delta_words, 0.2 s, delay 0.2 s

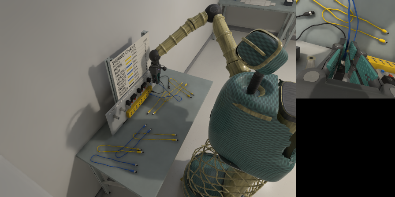R 23 919 1141, 2 100 -2, -50 -1 -87, 10. Base. Camera 1109, -3 70 71, 100 5 0

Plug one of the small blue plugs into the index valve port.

R left 9 down 2 away 3 tipnear 1 tipright 1 close 10 B500500500
